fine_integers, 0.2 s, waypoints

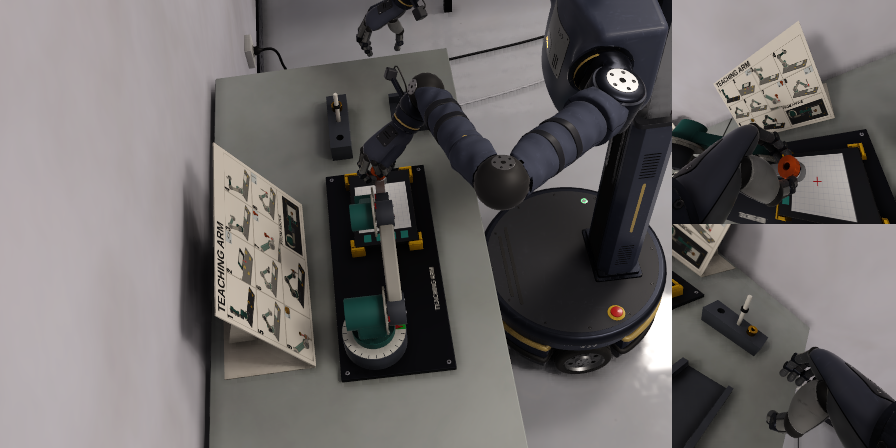R 477 -237 131, 0 1 -100, 100 1 0, 52, tips 15 13 124, 21 80 126, 4 80 125, -12 81 122, -28 82 109. L 521 176 175, 5 -2 -100, -89 -45 -3, 26, tips 16 -28 124, 24 -69 126, 7 -68 124, -10 -43 56, -22 -42 51. Base. Camera 522 1336 1625, 6 -58 -81, -99 6 -12
47697,-23726,13054,-22121,-22256,-101,5199,1509,1338,12423,2129,8029,12550,389,8045,12513,-1247,8083,12174,-2755,8250,10891,52146,17608,17473,-26645,16431,-746,2607,1560,-2768,12394,2355,-6909,12579,650,-6841,12444,-1003,-4313,5571,-2185,-4173,5089,0,0,0

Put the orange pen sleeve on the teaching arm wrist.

47664,-23681,13087,-22127,-22261,-93,5160,1585,1268,12421,2121,7977,12555,376,7966,12520,-1245,8049,12176,-2750,8266,10889,52137,17720,17458,-22344,22081,-764,1161,1741,-4727,11796,2185,-5512,12196,640,-6196,12243,-1015,-4341,5552,-2134,-4124,5160,2,0,-4
